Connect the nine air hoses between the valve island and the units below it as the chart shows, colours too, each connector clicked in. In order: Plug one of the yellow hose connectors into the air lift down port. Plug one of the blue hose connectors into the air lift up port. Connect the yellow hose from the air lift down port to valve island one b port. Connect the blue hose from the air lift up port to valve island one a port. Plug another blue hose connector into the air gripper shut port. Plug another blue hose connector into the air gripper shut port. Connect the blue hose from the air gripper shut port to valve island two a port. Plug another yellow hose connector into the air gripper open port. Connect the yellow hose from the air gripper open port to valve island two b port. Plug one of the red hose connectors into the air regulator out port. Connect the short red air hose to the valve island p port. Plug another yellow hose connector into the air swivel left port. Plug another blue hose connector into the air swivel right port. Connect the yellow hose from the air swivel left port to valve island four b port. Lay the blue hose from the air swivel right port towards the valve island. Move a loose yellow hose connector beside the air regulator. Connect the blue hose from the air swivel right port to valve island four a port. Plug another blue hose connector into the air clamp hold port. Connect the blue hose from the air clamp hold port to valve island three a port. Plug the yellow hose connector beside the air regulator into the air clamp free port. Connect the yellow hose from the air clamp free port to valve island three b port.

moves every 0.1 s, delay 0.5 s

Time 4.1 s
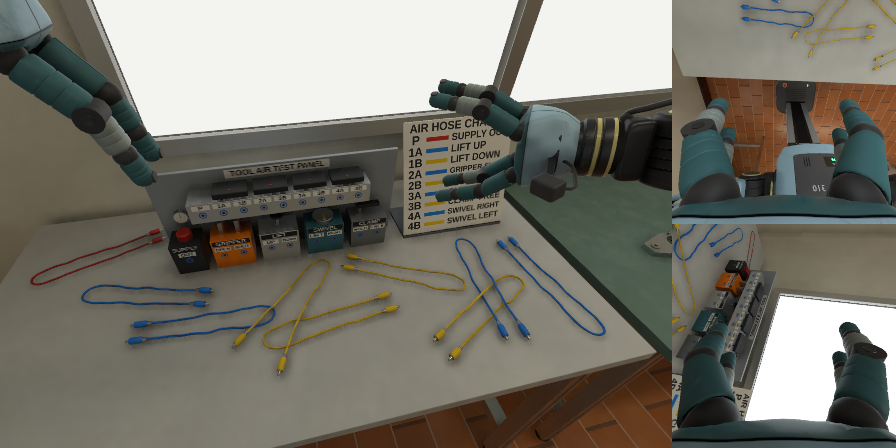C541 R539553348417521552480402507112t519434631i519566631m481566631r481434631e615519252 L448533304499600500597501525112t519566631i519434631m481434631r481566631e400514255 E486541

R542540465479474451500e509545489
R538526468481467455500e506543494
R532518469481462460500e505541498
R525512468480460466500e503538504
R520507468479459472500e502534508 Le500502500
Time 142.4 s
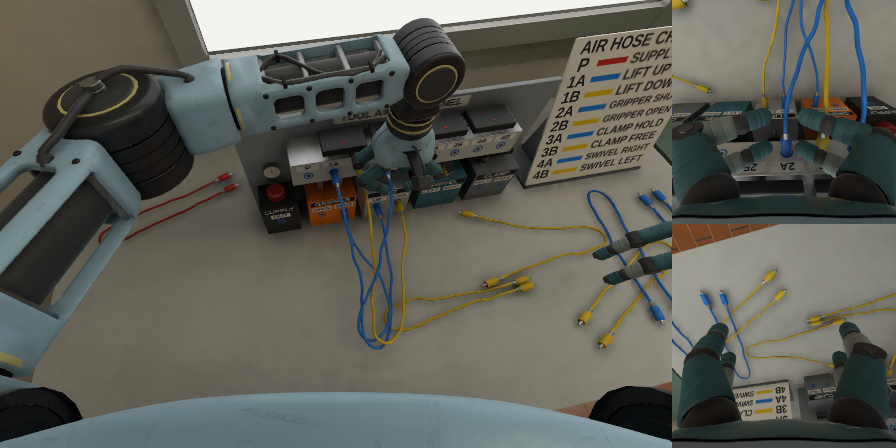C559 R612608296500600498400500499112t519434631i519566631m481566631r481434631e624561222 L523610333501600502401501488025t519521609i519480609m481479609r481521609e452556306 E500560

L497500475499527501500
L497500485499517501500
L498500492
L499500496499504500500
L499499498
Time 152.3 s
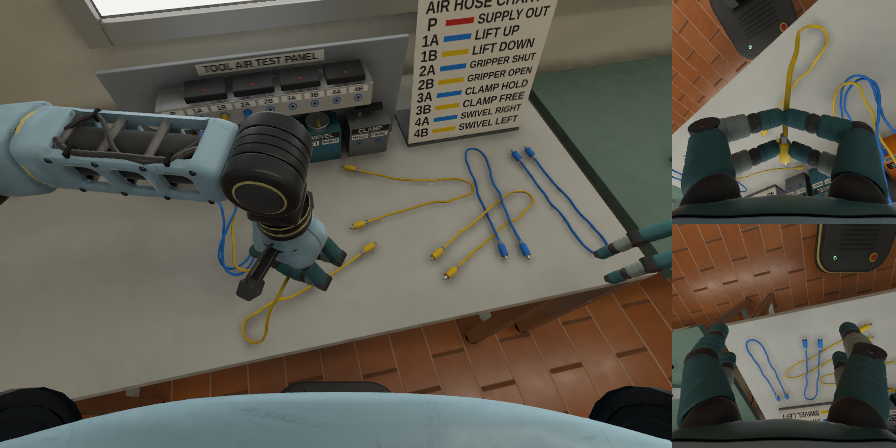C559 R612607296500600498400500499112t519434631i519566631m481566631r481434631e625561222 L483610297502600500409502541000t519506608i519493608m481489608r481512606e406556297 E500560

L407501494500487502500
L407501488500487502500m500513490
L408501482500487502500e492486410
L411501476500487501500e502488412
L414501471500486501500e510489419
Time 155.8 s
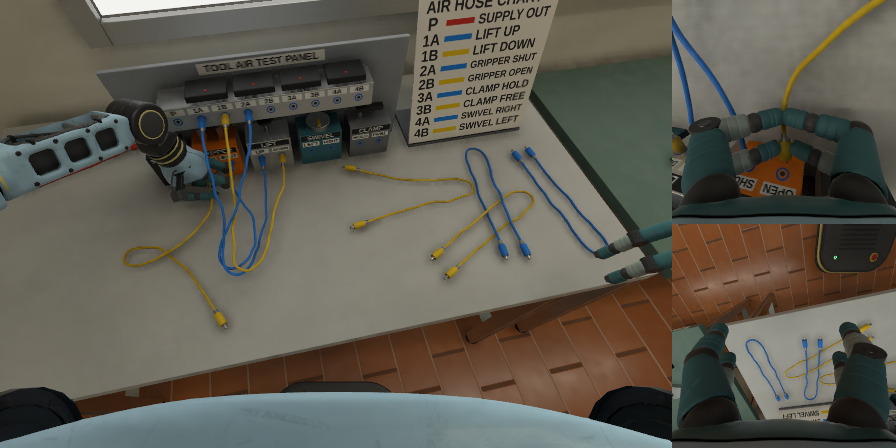C559 R612607296500600498400500499112t519434631i519566631m481566631r481434631e625561222 L433648356524597507405525483000t519505609i519493609m481489608r481514608e395566286 E500560

L499498509
L499497512
L499498512
L498498512
L497498512
L497499513i500504497m500503499r500497499
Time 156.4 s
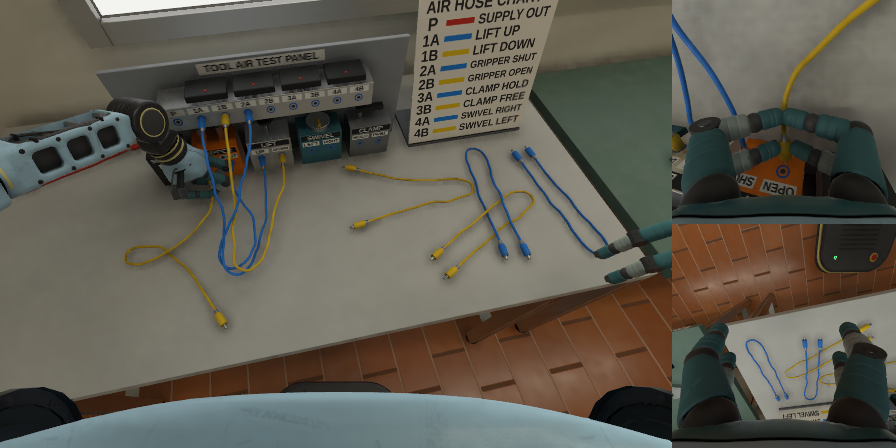C559 R612607296500600498400500499112t519434631i519566631m481566631r481434631e625561222 L433648358524597507405525483000t519505609i519493609m481489608r481514608e396566287 E500560

L498500512t500497498i500505497m500502499r500498499
L499501509t500496498m500502499r500497499
L499501506t500496497i500506496m500503498r500496498
Lt500496497
L499500503t500495497i500507495m500504498r500495497
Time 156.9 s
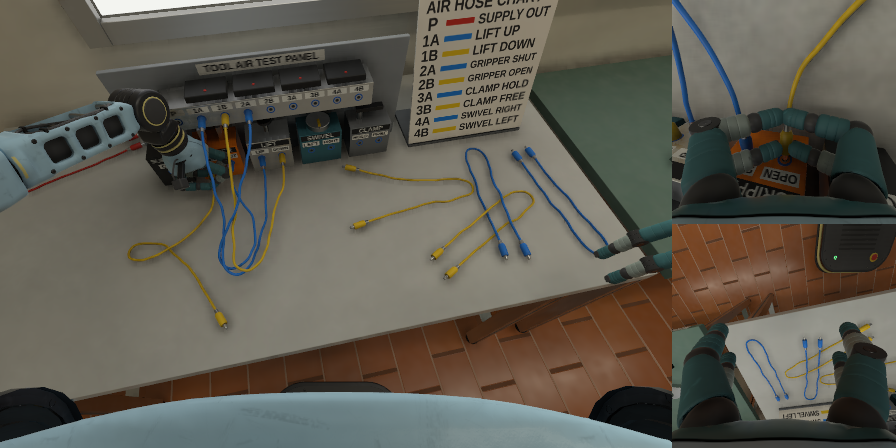C559 R612607296500600498400500499112t519434631i519566631m481566631r481434631e625561222 L432647363524597507405525483000t519505609i519493609m481491607r481512607e399567290 E500560

L499500501t500495497i500508495
L500501498t500495496i500508494m500505497r500494496e496495498
L500501496t500495496i500509494m500506496
L500501494t500494496i500509494r500493496
Lt500494496i500510493m500506496r500493496
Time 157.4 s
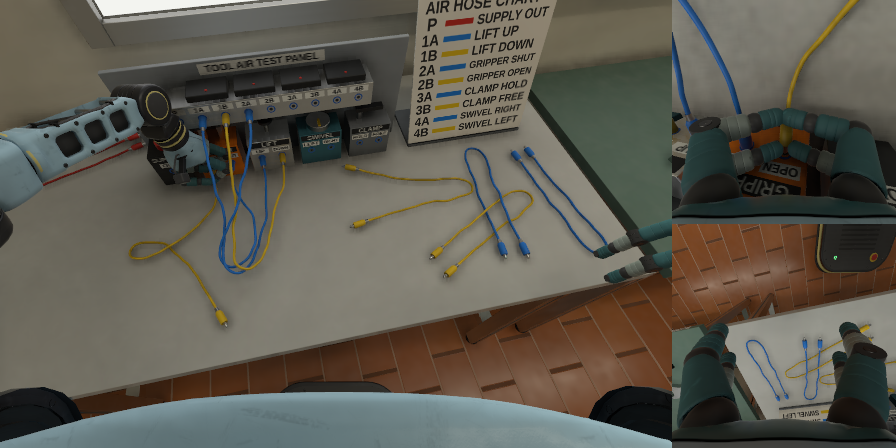C559 R612607297500600499400500499112t519434631i519566631m481566631r481434631e625561223 L431647366524597507405525483000t519505609i519493609m481492607r481512607e402568293 E500560

L500499495m500504498
L500498496m500503499r500496498
Lt500494495i500511492m500504498
Lt500493495r500495497
Lt500493494i500512491m500505496
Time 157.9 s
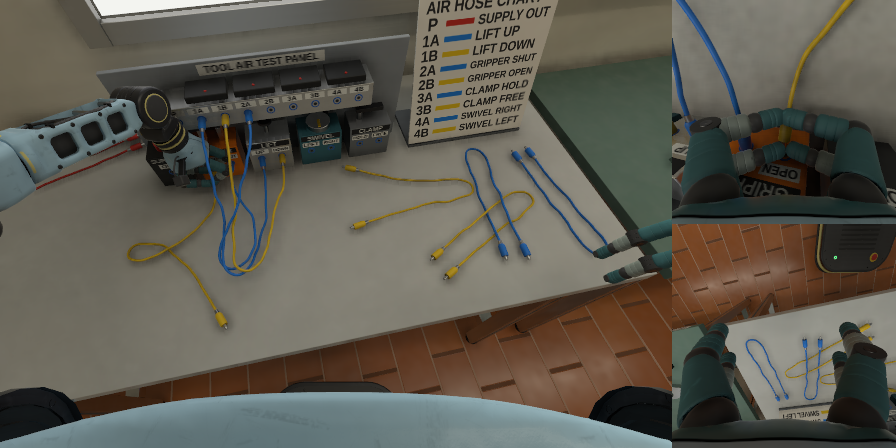C559 R612608296500600498400500499112t519434631i519566631m481566631r481434631e625561222 L432648364524597507405525483000t519504609i519494609m481495605r481508606e401567291 E500560

Lm500505496r500494496
Lt500492494i500513490m500506496
Lt500492494m500506496r500493495
L499499497t500491493i500514489m500507495
Lr500492494
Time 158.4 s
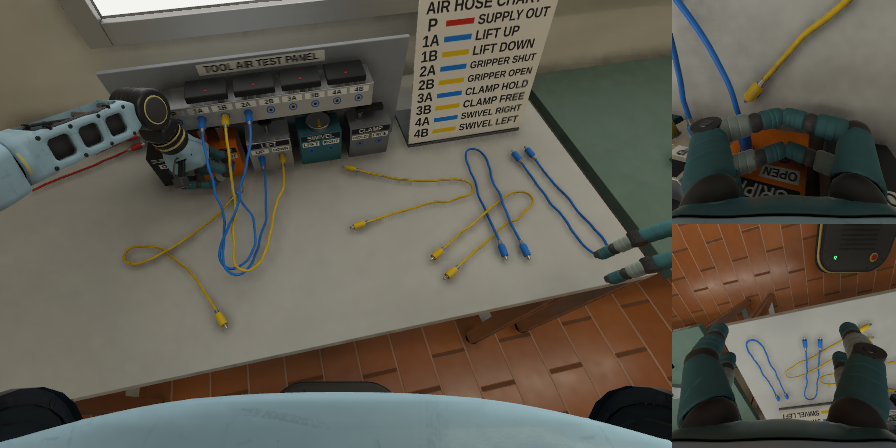C559 R612607296500600498400500499112t519434631i519566631m481566631r481434631e625561222 L432648364524597507405525483000t519504609i519494609m481496605r481507606e400566291 E500560

Lt500491492i500515488m500508494
Li500515487r500491493
L500500499
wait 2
L500498499
L498495498t500494495i500511491m500505497r500494496
L494487495t500500498i500503497m500499501r500498500
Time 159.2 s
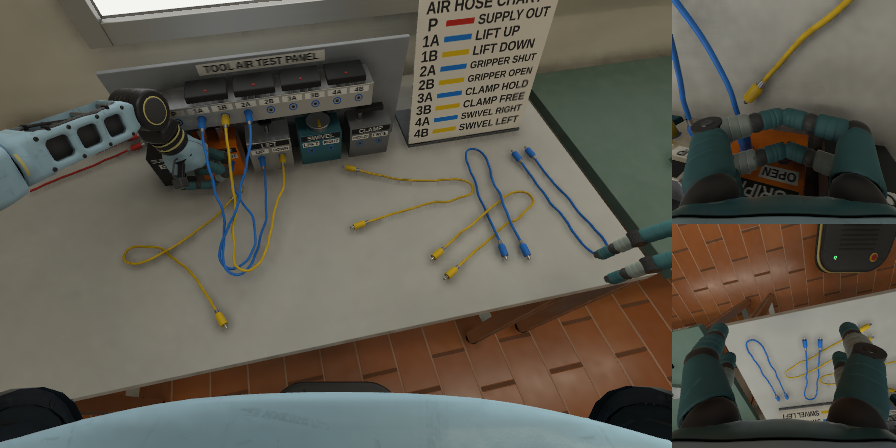C559 R612607296500600498400500499112t519434631i519566631m481566631r481434631e625561222 L432648363524597507405525483000t519504608i519494609m481496605r481507605e400566290 E500560

L486479491t500505500i500497500m500495504r500502503
L472473484r500502503
L457471478500501500500t500503501
L450473472499504500500m500498501
L451477467499509501500
L459487463499518503500
L467498461499527505500
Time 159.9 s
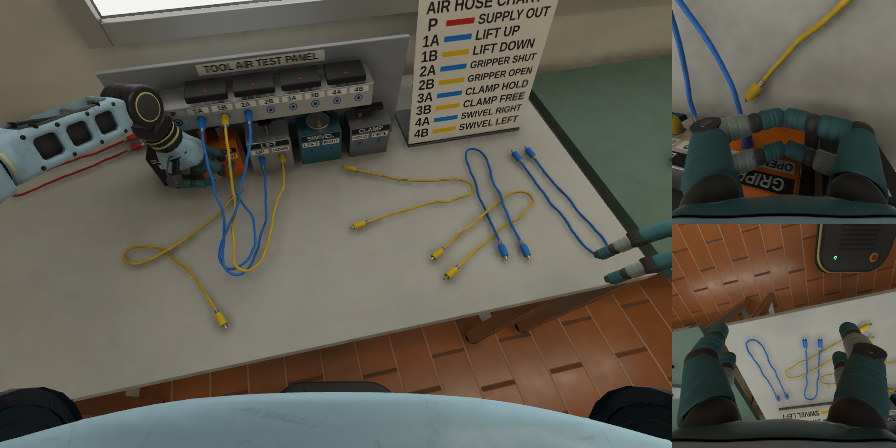C559 R612608296500600498400500499112t519434631i519566631m481566631r481434631e625561221 L430644362524597507405525483000t519507608i519493609m481494607r481508608e398565289 E500560

L474506459499534506500
L478510457499539507500e487495480
L479512455500541507500e486494476
L478513452501542507500
L476513450501542507500
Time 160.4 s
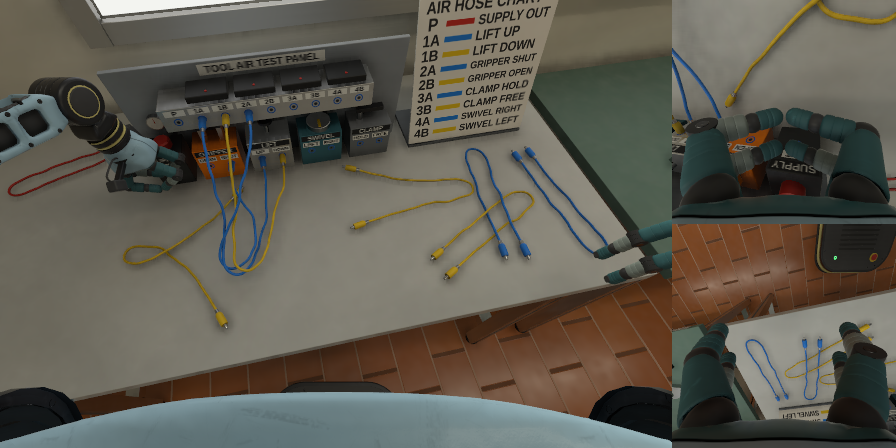C559 R612607296500600498400500499112t519434631i519566631m481566631r481434631e625561222 L413635351523597505403523493002t519509609i519491609m481491609r481509609e386560278 E500560

L476513451502541508500
L477512457503539508500
L481512465504535507500
L486515475504528506500
L491518483504521504500
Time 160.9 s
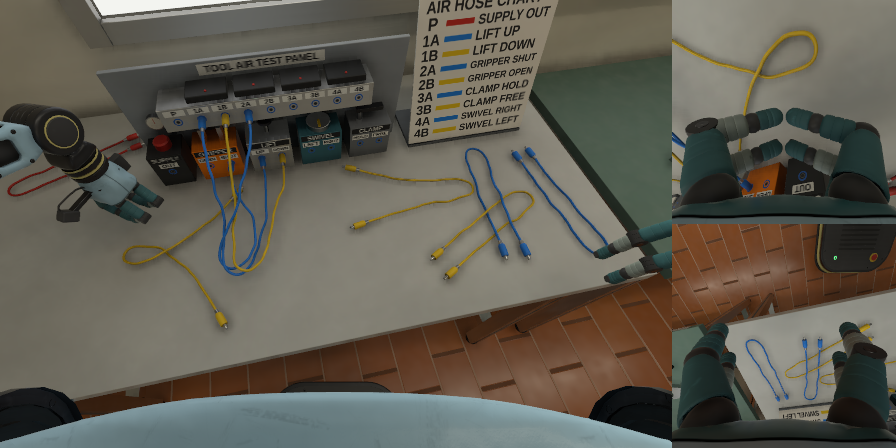C559 R612607296500600498400500499112t519434631i519566631m481566631r481434631e625561222 L404639335513599496410514542002t519509609i519491609m481491609r481509609e380558268 E500560

L495515491503513503500
hold
hold
hold
L500500499
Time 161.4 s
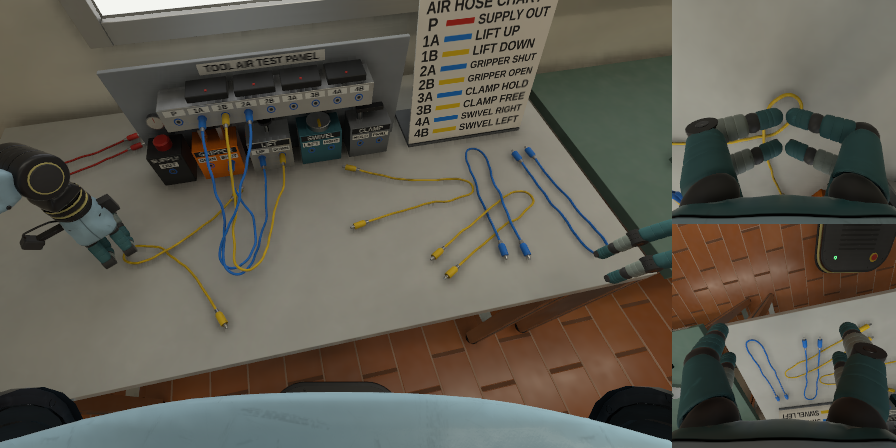C559 R612607296500600498400500499112t519434631i519566631m481566631r481434631e625561222 L396644321502600497439503579002t519509609i519491609m481491609r481509609e375556256 E500560

hold
L500501499
L499510498
L498519498
L498524498
L499524498
L500519499
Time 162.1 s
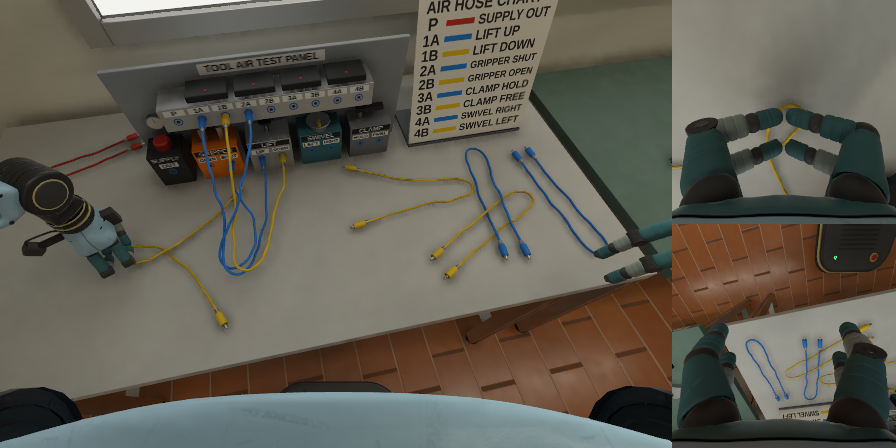C559 R612607296500600498400500499112t519434631i519566631m481566631r481434631e625561222 L395648320500600499446501584002t519509609i519491609m481491609r481509609e375557255 E500560

L499515499
L494509497500500500500
L488504494
L479503489
L470503486i500499501
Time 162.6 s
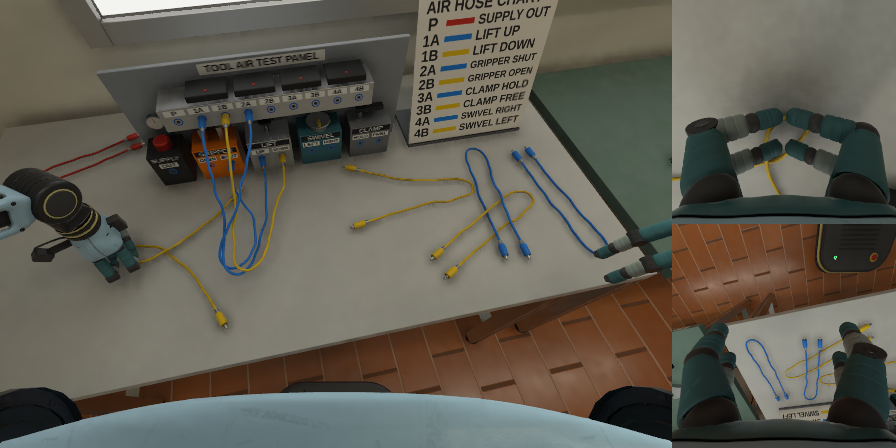C559 R612607296500600498400500499112t519434631i519566631m481566631r481434631e625561222 L395654319500600499446501584002t519509609i519491609m481491609r481509609e376558257 E500560

L463503483t500501501m500499501
L459503481
L458503479t500502501
R499499499 L457503478i500498502m500499502r500501502
L456503478t500502502
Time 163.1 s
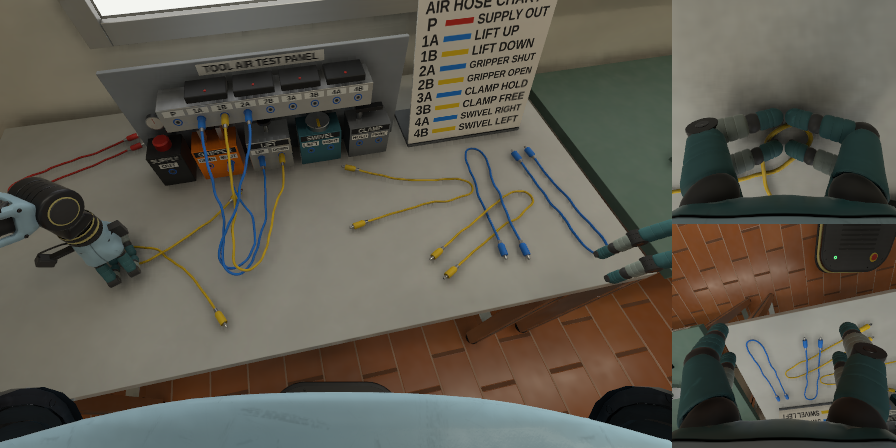C559 R612607296500600498400500499112t519434631i519566631m481566631r481434631e625561222 L392657319500600499446501584001t519508608i519492608m481491608r481509608e375559257 E500560

L455503478r500502502
L456503479
L458503480i500498502m500498502
L462503481
L467502484r500502502
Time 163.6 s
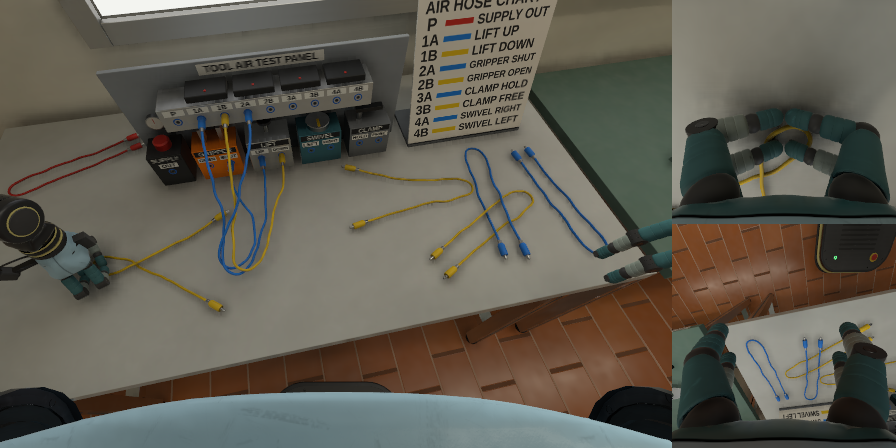C559 R612607296500600498400500499112t519434631i519566631m481566631r481434631e625561222 L378657312500600499446501584001t519509608i519492608m481491608r481508608e374557250 E500560

L477502488
Li500498502
hold
L497503497
hold
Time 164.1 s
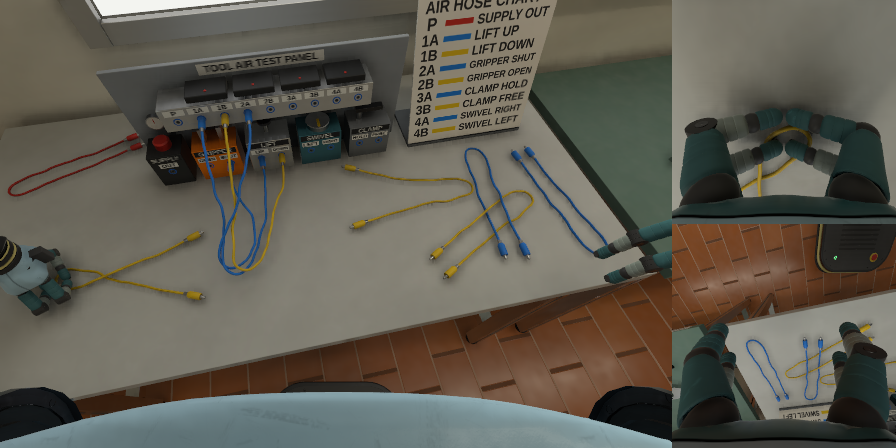C559 R612607296500600498400500499112t519434631i519566631m481566631r481434631e625561222 L363657305500600499446501584002t519509609i519491609m481491609r481509609e373555245 E500560

hold
L498502498t500514501i500485501m500485501r500515501
L499499498t500516500i500482500m500482500r500518500
L499488497t500518500i500481500m500481500r500519500
L502475497t500512499i500486499m500486499r500514499
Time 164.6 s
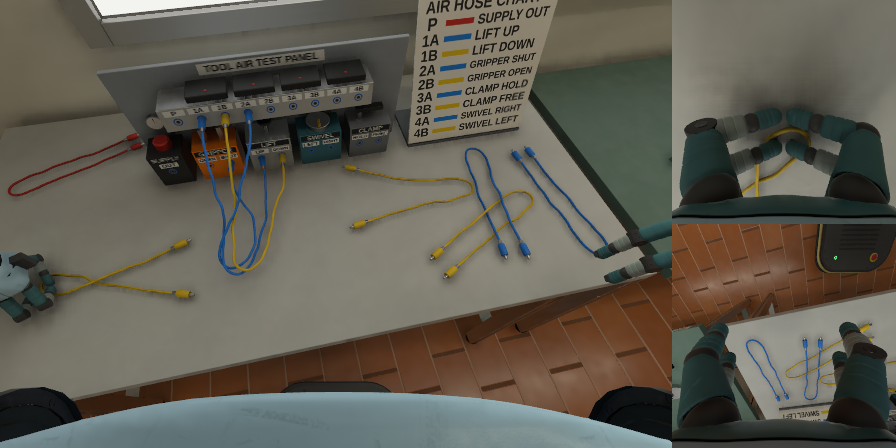C559 R612607296500600498400500499112t519434631i519566631m481566631r481434631e625561222 L358657303500600499446501584003t519509609i519490609m481491609r481509609e373554244 E500560

L509462502t500502500i500497500m500492500r500508500
L519456508t500498500i500502500m500501500r500499500
L538464516t500497500i500503500m500502500r500498500
L556476521499500500500m500503500r500497500
L570489526
L577497528
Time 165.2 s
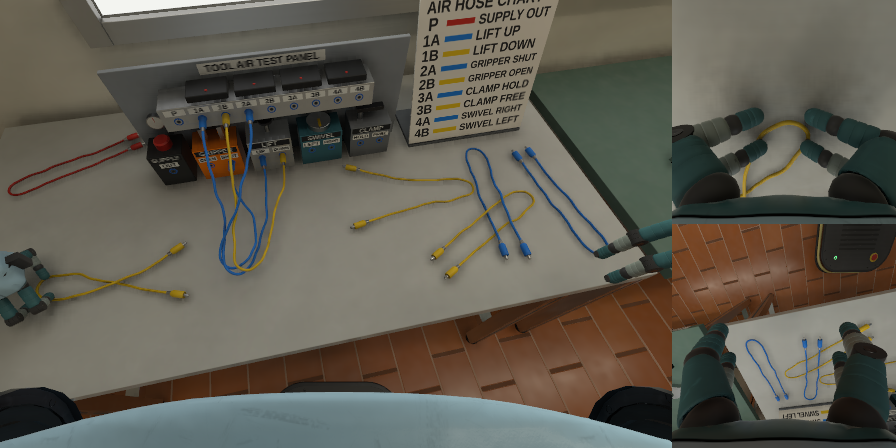C559 R613607296500600498400500499112t519434631i519566631m481566631r481434631e626561222 L358654302500600499446501584034t519525609i519475609m481475609r481525609e373553242 E500560

L581502530
L582504531500499500500e506514544
L580503531
L573502530
L559507524500499500500
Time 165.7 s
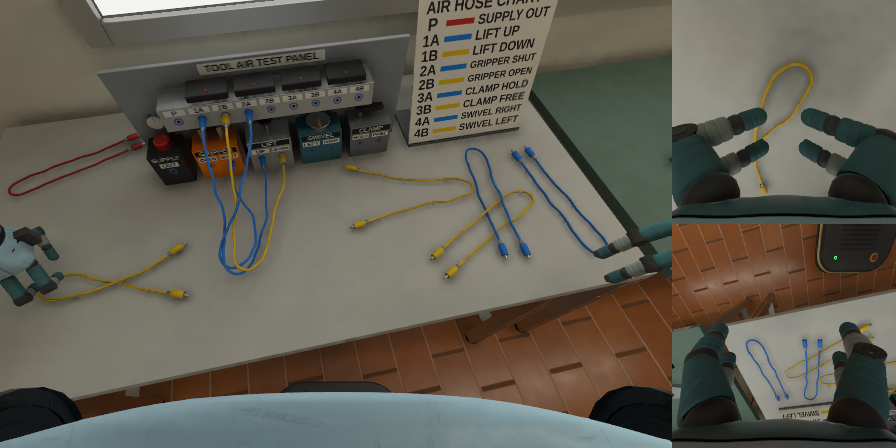C559 R613607296500600498400500499112t519434631i519566631m481566631r481434631e626561222 L372642308499600498446501584028t519522609i519478609m481477609r481523609e373551240 E500560

L543513517
L525513509
L512509504
hold
hold
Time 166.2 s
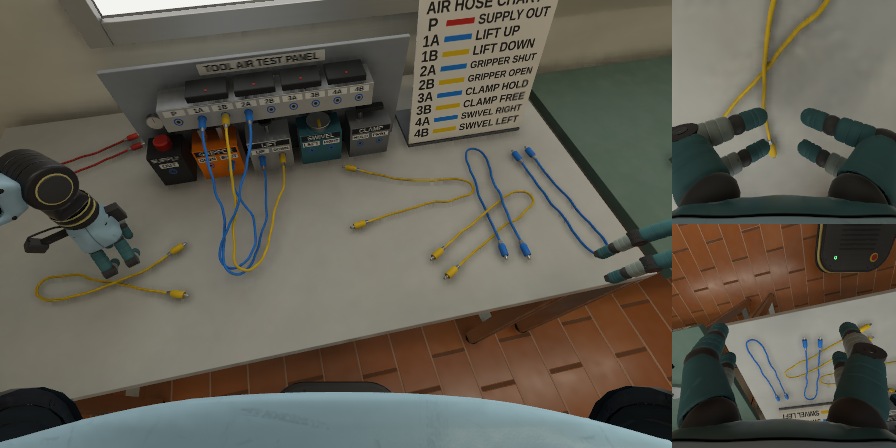C559 R613607296500600498400500499112t519434631i519566631m481566631r481434631e625561222 L402644320499600498445501583028t519522609i519478609m481478609r481522609e376557256 E500560

hold
hold
L500511492500492500500t500495500i500505500m500505500r500495500
L500521486500486500500
L500528485500486500500t500495500i500505500
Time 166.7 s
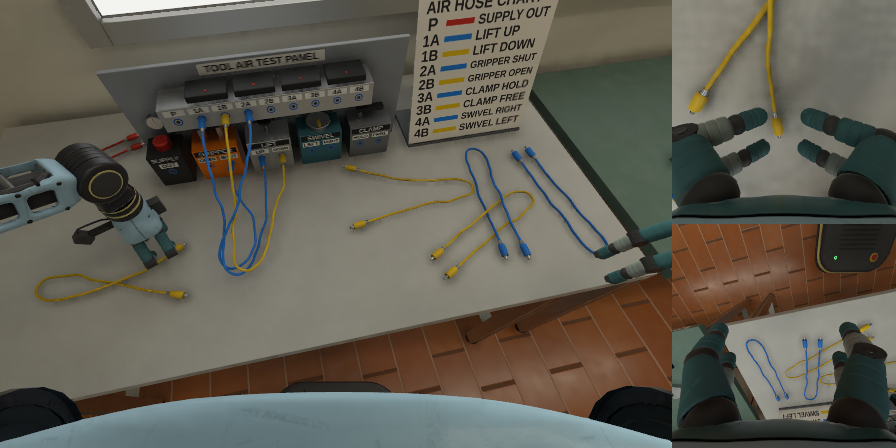C559 R612607296500600498400500499112t519434631i519566631m481566631r481434631e625561222 L413647325499600498444501583028t519522609i519478609m481478609r481522609e379560265 E500560

L500527489t500495500i500505500m500505500r500495500
L500522494t500495500i500505500m500505500r500495500
L501517498t500495500i500505500m500505500r500495500
L501511499t500495500i500505500m500505500r500495500
L500509499t500495500i500505500m500499501r500501501
Lt500496501i500504501
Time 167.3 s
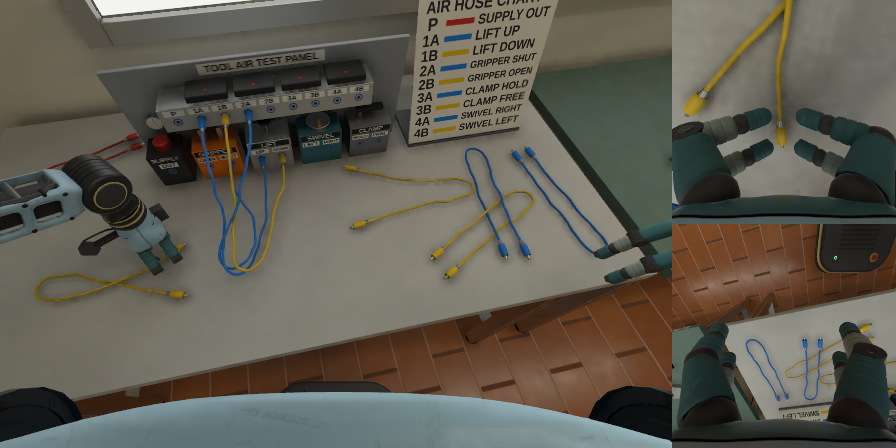C559 R612607296500600498400500499112t519434631i519566631m481566631r481434631e625561222 L413652322499600497436501577019t519517609i519482609m481482609r481518609e379561264 E500560

Lt500496501i500504501
Lt500496501i500504501
L499507499t500498501
L499504499t500499500i500502499m500502500r500498500
L499500499500500500500t500496497i500508495m500508496r500492496
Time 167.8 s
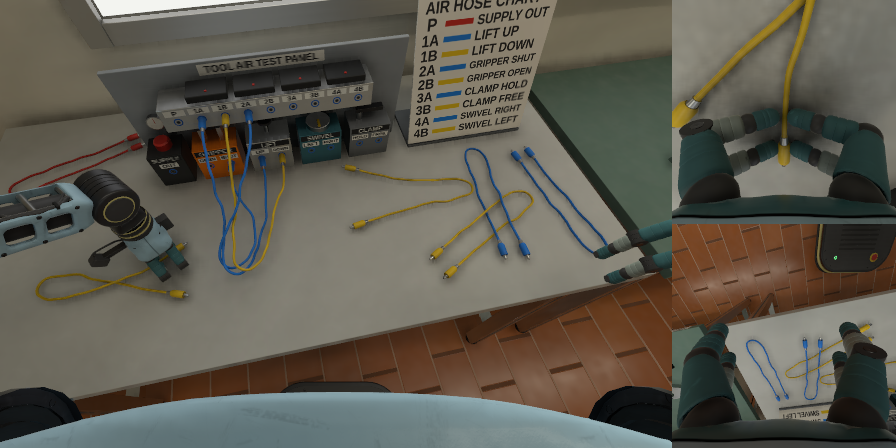C559 R612608297500600498400500499112t519434631i519566631m481566631r481434631e625561223 L413657322500600498434501575004t519510608i519489608m481487608r481513608e379563266 E500560

L499493499t500492494i500513490m500513491r500487491
L498485499t500491493i500514489m500514490r500486490
L499474499
L500468498
L501469498
L501473499
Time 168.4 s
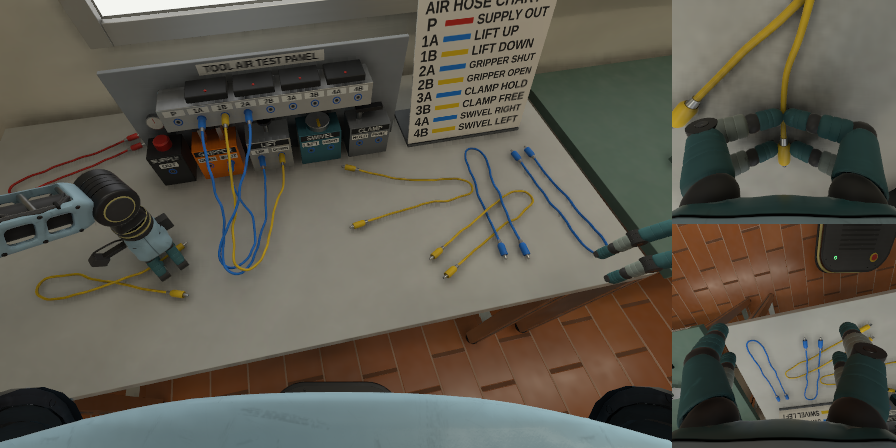C559 R612607296500600498400500499112t519434631i519566631m481566631r481434631e625561223 L413657321499600498434501575000t519507608i519492608m481487607r481513607e379563266 E500560

L500482499
hold
hold
hold
hold
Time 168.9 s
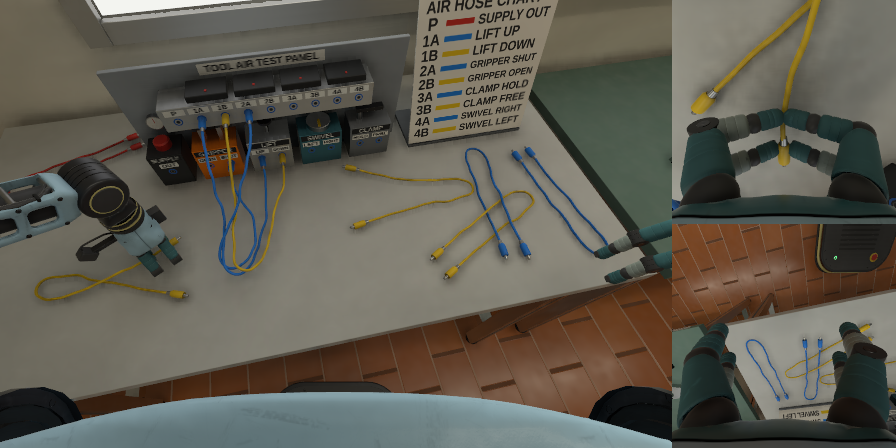C559 R612607296500600498400500499112t519434631i519566631m481566631r481434631e625561222 L414649321499600498434501575000t519506608i519493608m481488607r481512607e378560262 E500560

hold
L500495505499493499500
L500491511498485497500
L501489520496474494500
L502489528496466491500e507501517
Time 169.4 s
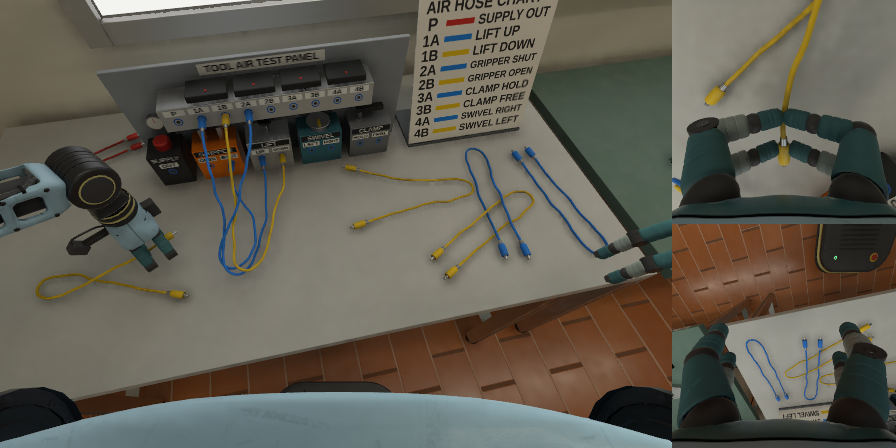C559 R612607296500600498400500499112t519434631i519566631m481566631r481434631e625561222 L414644321499600498434501575000t519506608i519493608m481488607r481512607e377559261 E500560

L503487534496460490500e509500521
L502485538497457489500
L501483537499456490500
L500483535500456490500
L503486530501460491500
L506491528502465493500
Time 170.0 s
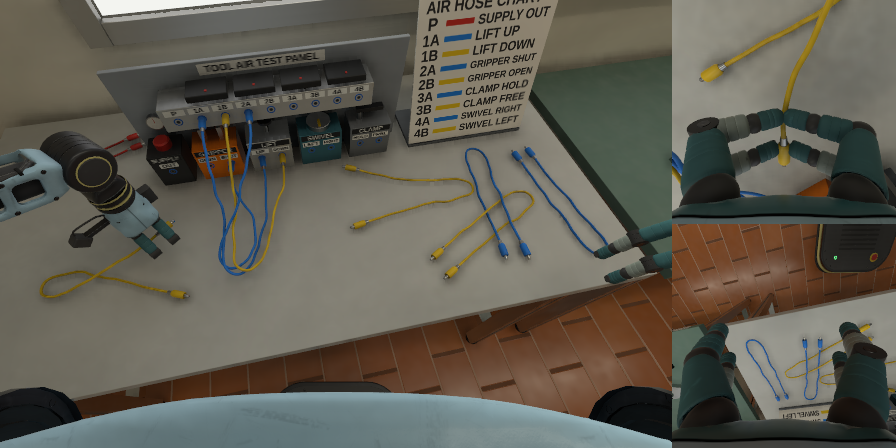C559 R612607296500600498400500499112t519434631i519566631m481566631r481434631e625561222 L414642325505600495419507559000t519506608i519493608m481488607r481512607e378559264 E500560

L518501528502474495500
L531510529502482497500
L543519528501490498500
L550525525e528513534
L543529519
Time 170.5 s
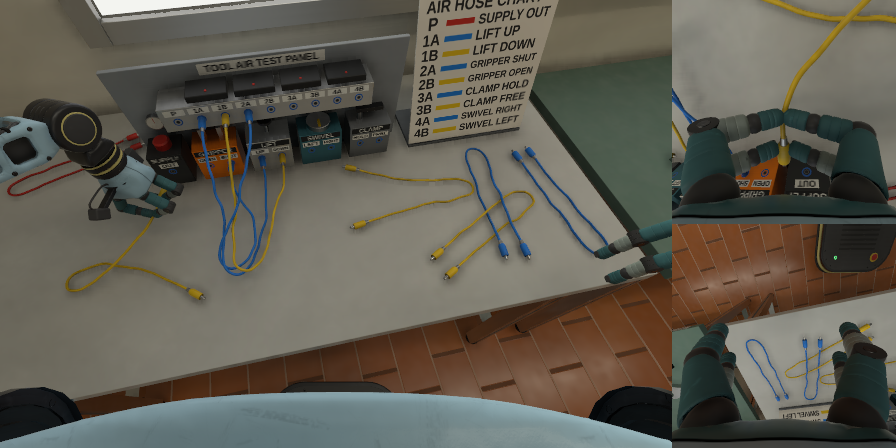C559 R613607296500600498400500499112t519434631i519566631m481566631r481434631e625561222 L415636339520598500402520506000t519506608i519493608m481488607r481512607e381559269 E500560

L530529514
L516522511
L506512510
L500505509
L498501507
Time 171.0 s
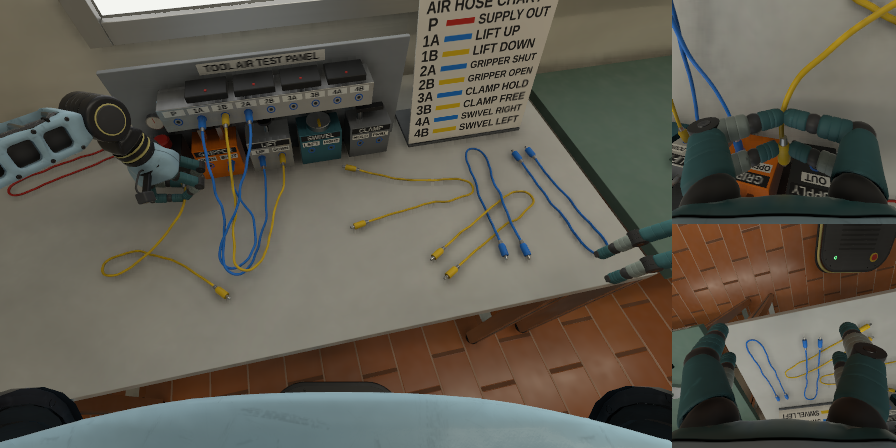C559 R612607296500600498400500499112t519434631i519566631m481566631r481434631e625561222 L426640350524597506405525482000t519506608i519493608m481488607r481512607e387563278 E500560

L498500504
hold
hold
hold
L499499503
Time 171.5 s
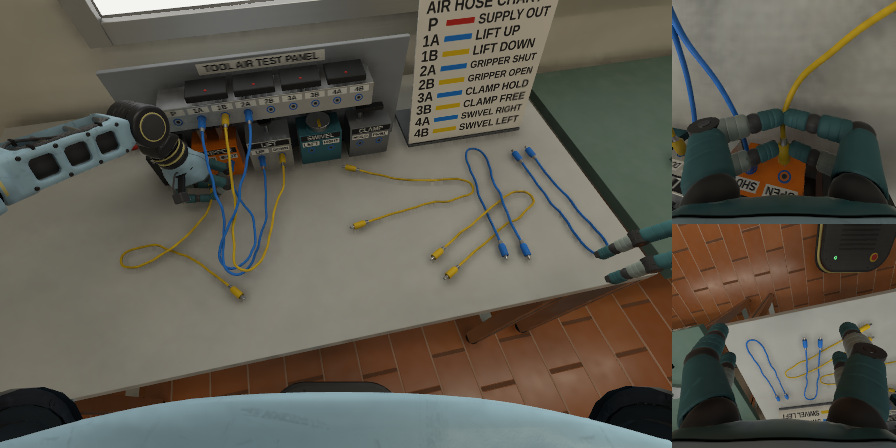C559 R612607296500600498400500499112t519434631i519566631m481566631r481434631e625561222 L434648355524597507405525482000t519506608i519493608m481488607r481512607e394567285 E500560

L498499507
L498498510500499500500
L497499511
L498499510
L498499507
hold
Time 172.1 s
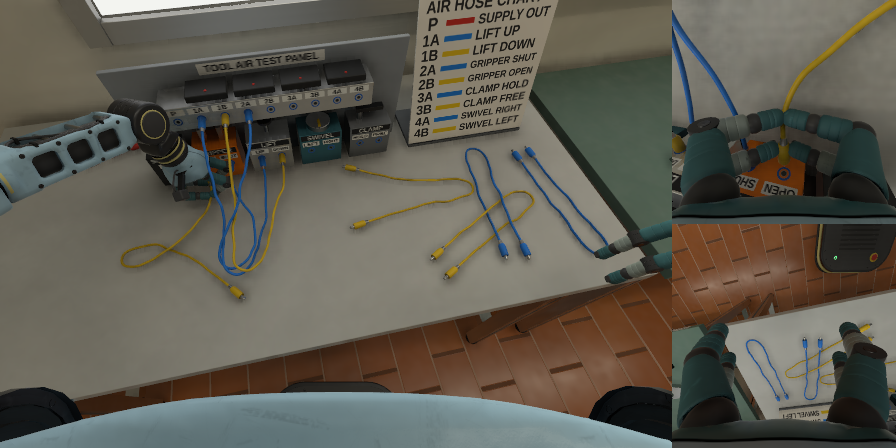C559 R612607296500600498400500499112t519434631i519566631m481566631r481434631e625561222 L433648357524597507405525482000t519506608i519493608m481488607r481512607e395567286 E500560

L499499502
hold
hold
hold
L498499503
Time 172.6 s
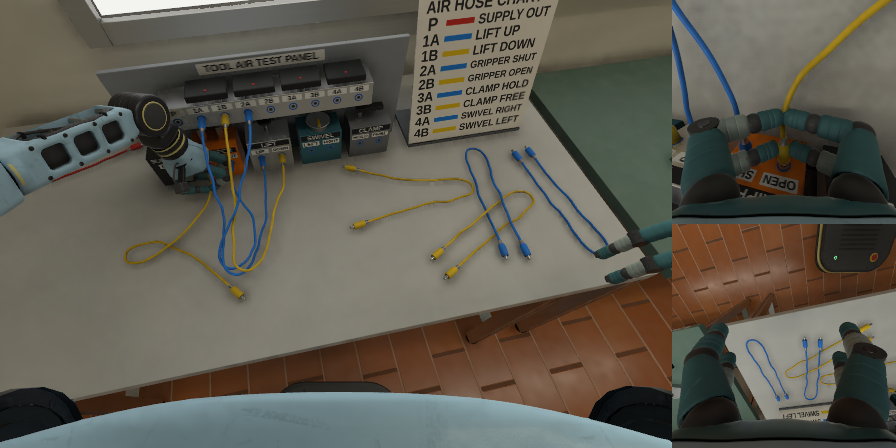C559 R612607296500600498400500499112t519434631i519566631m481566631r481434631e625561222 L433648361524597507405525481000t519506608i519493608m481488607r481512607e398568288 E500560

L497499505
L496500509
L496500511
L497501510
L497501509
L497499506
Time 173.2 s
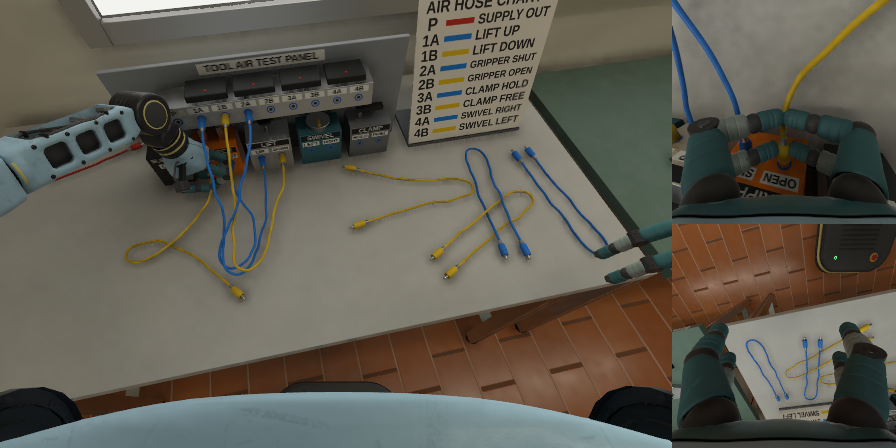C559 R612607296500600498400500499112t519434631i519566631m481566631r481434631e625561222 L432648361524597507405525481000t519506608i519493608m481488607r481512607e398568289 E500560

L497498506
L498498503
L498499500500500500500
L499499497
L499499496
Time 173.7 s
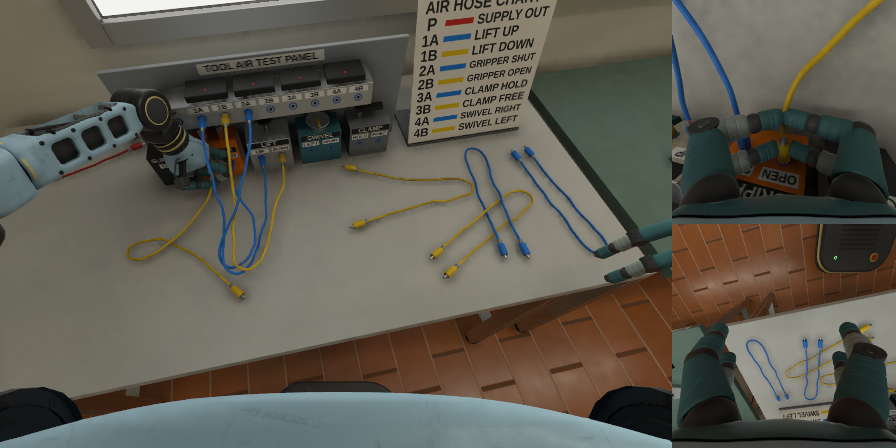C559 R612607297500600498400500499112t519434631i519566631m481566631r481434631e625561223 L432648364524597507405525482000t519506608i519493608m481488607r481512607e400569291 E500560

L499499496
hold
hold
hold
hold
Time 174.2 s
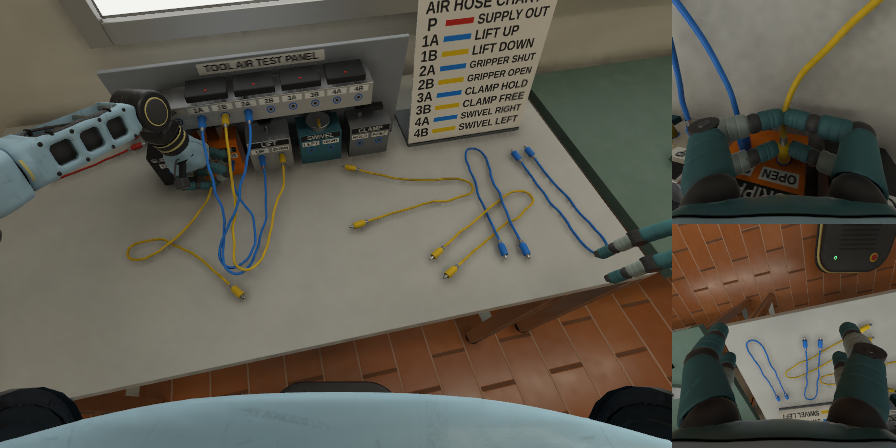C559 R612607296500600498400500499112t519434631i519566631m481566631r481434631e625561222 L432648363524597508405525482000t519506608i519493608m481488607r481512607e400568290 E500560

L499497497t500494494i500510491m500512492r500489492
L498494496t500502498i500501497m500504497r500497497
L494487494t500511501i500489501m500494501r500507501
L487479490t500515502i500485502m500490502r500510502
L471472485t500515502i500484502m500489501r500511502
L458469480500501500500t500508501i500491501m500493501r500507501e471482475
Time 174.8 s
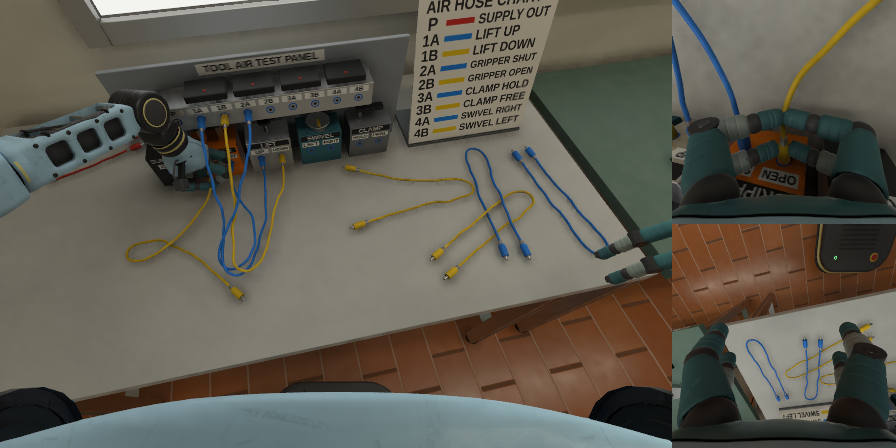C559 R612607296500600498400500499112t519434631i519566631m481566631r481434631e625561221 L432648362524597507405525482000t519506608i519493608m481488607r481511607e399568289 E500560

L454470475500504500500t500502500e470481473
L459473469499510500500
L473478464499519501500
L487483460499527502500i500501500
L501486458499535504500r500499500
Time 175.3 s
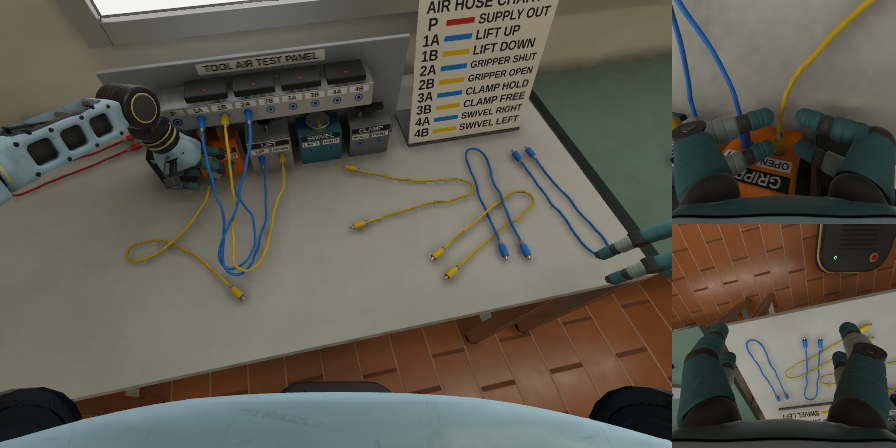C559 R612607296500600498400500499112t519434631i519566631m481566631r481434631e625561221 L429643360523597507405524482022t519520609i519481609m481481609r481519609e395566286 E500560

L511489458499539504500
L518490458499542504500
L522491458499543504500
L525492458500543504500
L528492459500543504500
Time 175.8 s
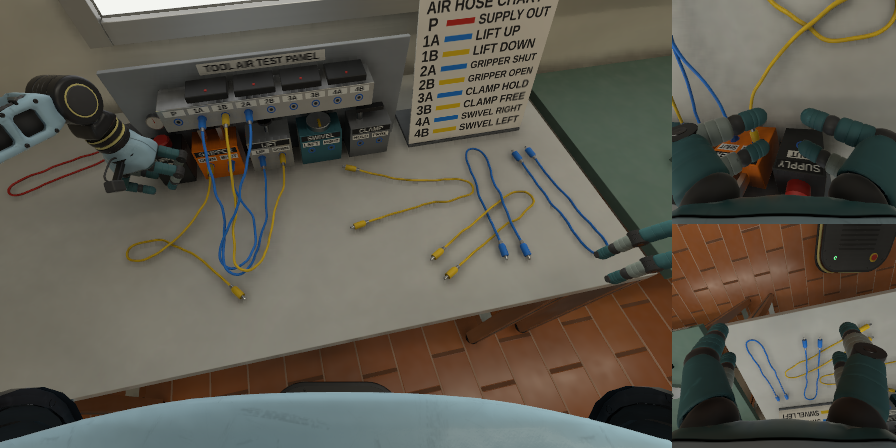C559 R613607296500600498400500499112t519434631i519566631m481566631r481434631e625561222 L416633349523597504403523496028t519522609i519477609m481478609r481523609e385560275 E500560

L530493461501543503500
L532494462501543503500e500496501
L533496464501543502500
L533497465501543502500
L532498467501543502500
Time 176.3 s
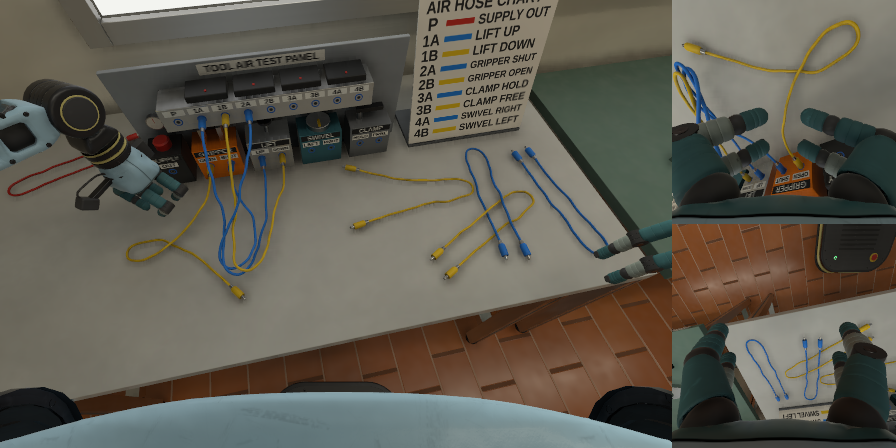C559 R612607296500600498400500499112t519434631i519566631m481566631r481434631e625561222 L421629334517598493413518546027t519522609i519478609m481478609r481522609e381558269 E500560

L531498469502543502500
L530500471503543501500
L528503473503543501500
L524507476503543500500
L520511480503542500500
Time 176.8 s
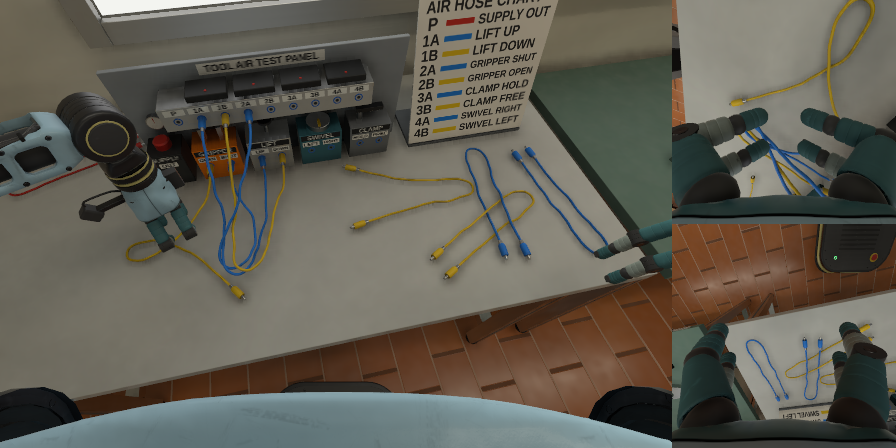C559 R612607296500600498400500499112t519434631i519566631m481566631r481434631e625561222 L433627320507599489450513586027t519522609i519478609m481478609r481522609e380556269 E500560

L514516484504542499500e504503506
L508523488505541499500
L502531492505537498500
L498538495505532498500
L497541498503523498500
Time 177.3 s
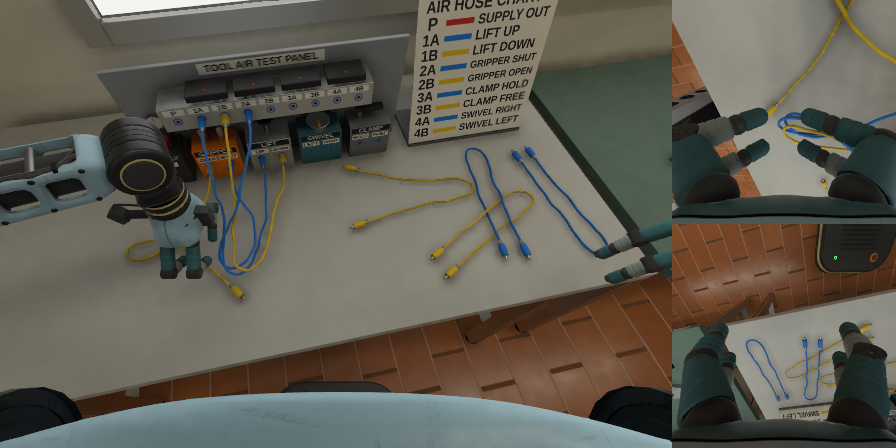C559 R612607296500600498400500499112t519434631i519566631m481566631r481434631e625561222 L445627310498600491505509599027t519522609i519478609m481478609r481522609e382558272 E500560

L496539499503515499500
L497529499
hold
hold
hold
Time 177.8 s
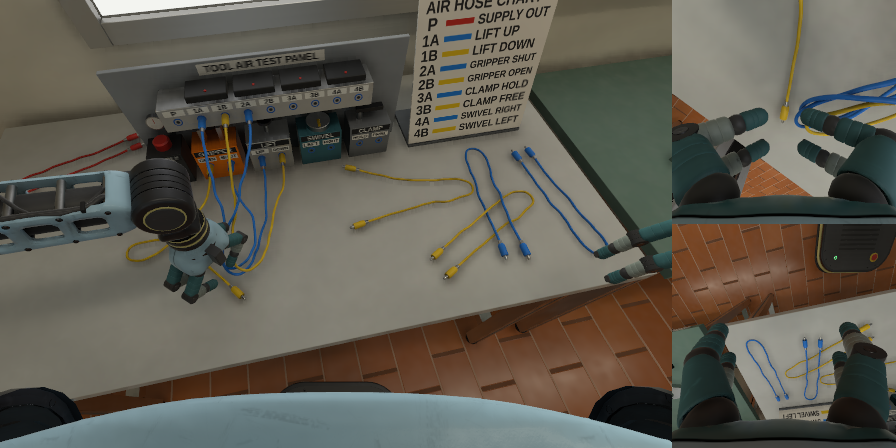C559 R612607296500600498400500499112t519434631i519566631m481566631r481434631e625561222 L448637306497600498554504584027t519522609i519478609m481478609r481522609e383560273 E500560

L499500499500500500500
hold
hold
L501510499500499500500t500495500i500505500m500505500r500495500
L501519498
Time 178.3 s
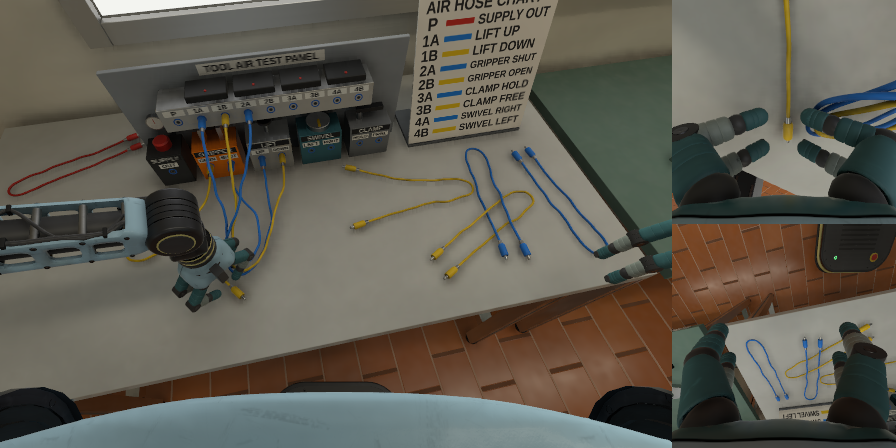C559 R612607296500600498400500499112t519434631i519566631m481566631r481434631e625561222 L448647306497600501565501576027t519522609i519478609m481478609r481522609e384564273 E500560

L501524497t500495500i500505500m500505500
L500523497t500495500i500505500m500505500r500495500
L498519496t500495500i500505500m500505500r500495500
L496515495t500495500i500505500m500505500
L496512496t500495500i500505500m500505500r500501500
L496510496t500495500i500505500m500505500
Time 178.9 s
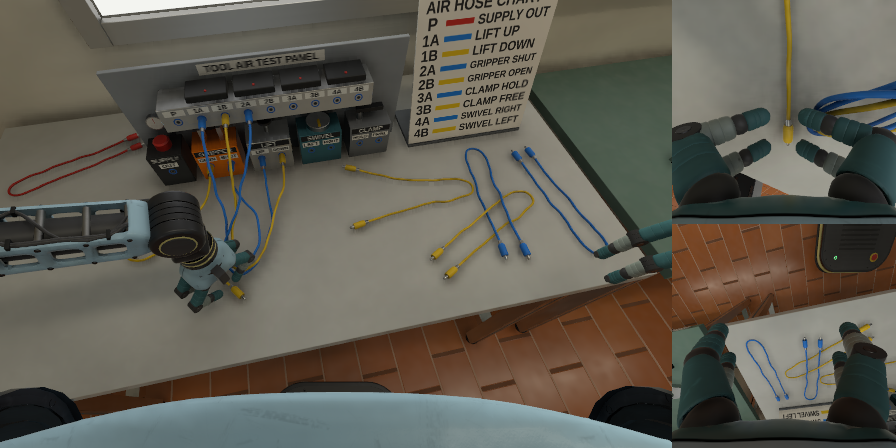C559 R612607296500600498400500499112t519434631i519566631m481566631r481434631e625561222 L448650306497600500564502577021t519519609i519481609m481480609r481519609e385565274 E500560

L497508498t500495500i500505500m500499500
L498508499t500495500i500505500r500501501
Lt500496501i500504501r500501502
Lt500501501i500504501
Lt500498499i500505498m500504499r500496499
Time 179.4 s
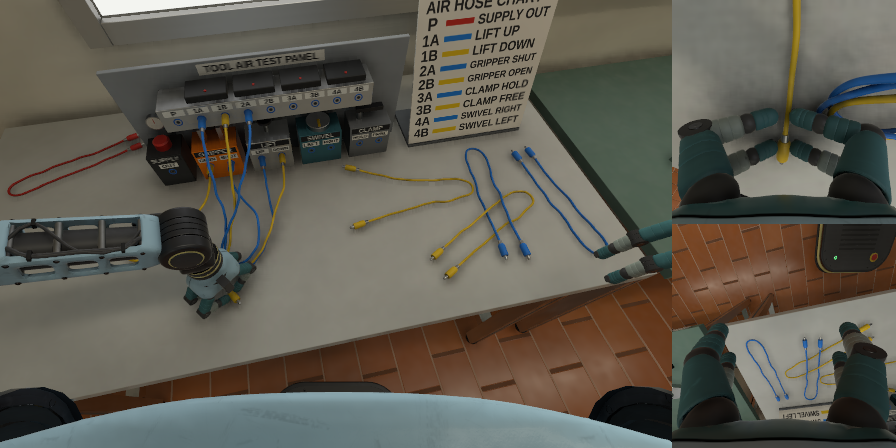C559 R612607296500600498400500499112t519434631i519566631m481566631r481434631e625561222 L447657304497600500564501577007t519512609i519488609m481487609r481514609e386568274 E500560

L498506498t500494496i500510493m500510495r500490495
L499503499t500491493i500514489m500514490r500486491
L499498499m500513491
L499492499
L500484499
